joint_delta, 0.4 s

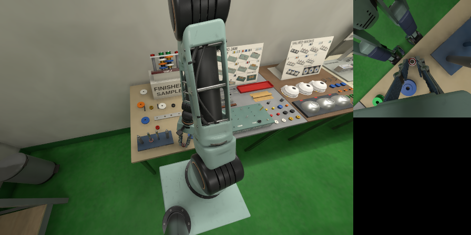R joints -8 32 -13 144 37 23 -10, 239 15 28, -24 13 -96, 50 87 -1, 25. Torso joints 380. Base. Camera -11 119 704, 54 -13 -83, -23 -97 0

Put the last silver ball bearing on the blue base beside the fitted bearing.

R477474477503479524523490
